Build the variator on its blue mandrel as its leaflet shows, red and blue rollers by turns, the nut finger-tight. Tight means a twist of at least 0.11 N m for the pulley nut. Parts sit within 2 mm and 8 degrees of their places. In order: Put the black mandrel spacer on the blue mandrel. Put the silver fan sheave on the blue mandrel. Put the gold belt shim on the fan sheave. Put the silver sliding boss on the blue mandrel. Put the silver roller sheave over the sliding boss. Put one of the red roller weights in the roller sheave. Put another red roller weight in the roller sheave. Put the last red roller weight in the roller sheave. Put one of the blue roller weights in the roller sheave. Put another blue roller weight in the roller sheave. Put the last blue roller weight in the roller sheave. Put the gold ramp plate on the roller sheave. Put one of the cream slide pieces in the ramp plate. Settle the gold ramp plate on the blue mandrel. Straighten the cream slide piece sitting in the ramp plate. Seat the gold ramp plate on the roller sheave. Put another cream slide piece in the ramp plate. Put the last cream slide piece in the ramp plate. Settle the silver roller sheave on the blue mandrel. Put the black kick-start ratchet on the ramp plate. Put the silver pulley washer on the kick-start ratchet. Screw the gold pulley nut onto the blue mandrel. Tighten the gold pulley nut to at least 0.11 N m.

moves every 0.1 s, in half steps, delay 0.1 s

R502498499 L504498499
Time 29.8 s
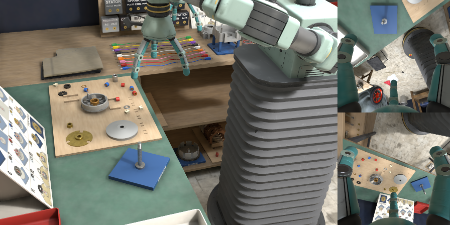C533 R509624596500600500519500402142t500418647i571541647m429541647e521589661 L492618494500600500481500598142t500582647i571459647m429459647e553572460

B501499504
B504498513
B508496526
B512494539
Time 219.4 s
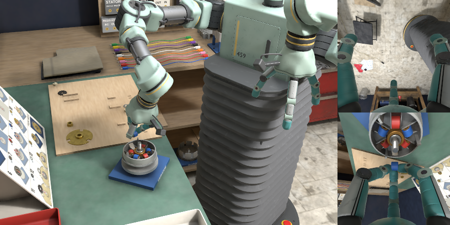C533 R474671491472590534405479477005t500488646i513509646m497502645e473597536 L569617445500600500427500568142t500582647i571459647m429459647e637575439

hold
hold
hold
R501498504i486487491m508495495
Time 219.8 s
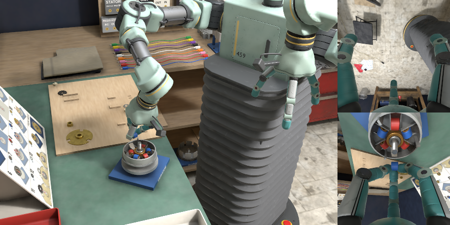C533 R474671490471590533405479477005t500488646i513509646m497502645e473597536 L569617445500600500427500568142t500582647i571459647m429459647e637575439

R500498506
hold
hold
R499498504
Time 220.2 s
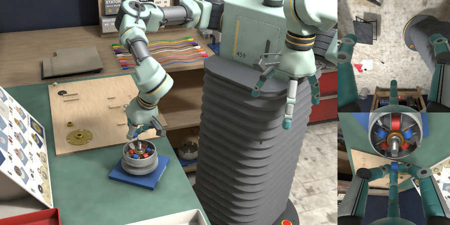C533 R474671491471590533405478477005t500488646i513508646m497502645e472597537 L569617445500600500427500568142t500582647i571459647m429459647e637575439

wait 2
R499506504e499518496
R499514504
R499530504500502500500
R499540504
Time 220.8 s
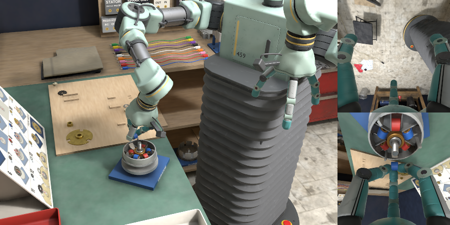C533 R474674491472590533405479477005t500488646i513508646m497502645e472600537 L569617445500600500427500568142t500582647i571459647m429459647e637576439

R499540504
R501532504t500513493i486486490m507496495
hold
R501506504
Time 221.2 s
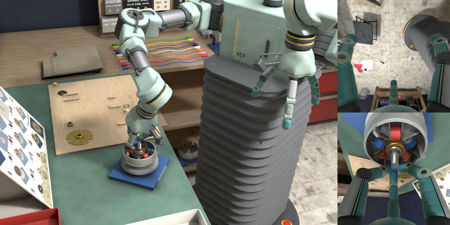C533 R474680491472590534405479478005t500488646i514508646m497502645e472604536 L569617445500600500427500568142t500582647i571459647m429459647e637576439

hold
hold
R499500502
R499502502498500499500
R499506502
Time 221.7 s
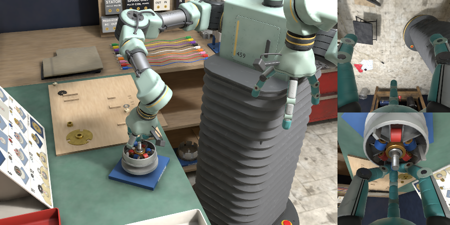C533 R474680491472590533405479478005t500488646i514508646m497502644e472605536 L569617445500600500427500568142t500582647i571459647m429459647e637575439

R499506502
R501506504m506497496
R501504504
R501502504
